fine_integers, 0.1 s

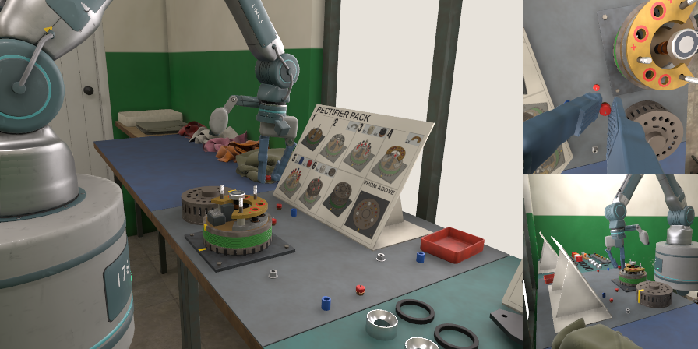R 437 307 125, -10 0 -99, -99 8 10, 14. Camera 328 -631 399, 10 96 -27, 99 -11 0
43733,30703,12528,20787,-22479,-1047,1383

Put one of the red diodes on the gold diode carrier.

42740,27129,14903,20602,-22438,-1132,1030
